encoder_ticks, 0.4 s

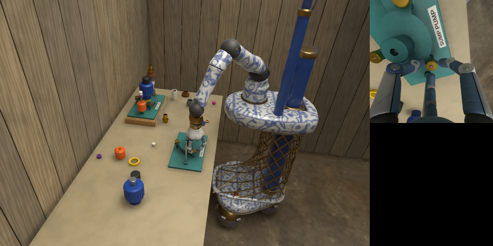R joints -48 49 0 100 -1 31 -78, 375 355 77, 0 -1 -100, -61 79 -1, 34, tips 0 -25 146, 21 13 146, -21 13 146. Torso joints 594. Base. Camera 293 1491 1042, 10 -81 -57, -99 -14 3
1496,2606,2049,3186,2039,2404,1159,34,0,-25,146,21,13,146,-21,13,146,594,0,0,2048

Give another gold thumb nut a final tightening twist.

1497,2615,2049,3186,2038,2393,1159,34,0,-24,146,22,13,146,-21,12,146,594,0,0,2048
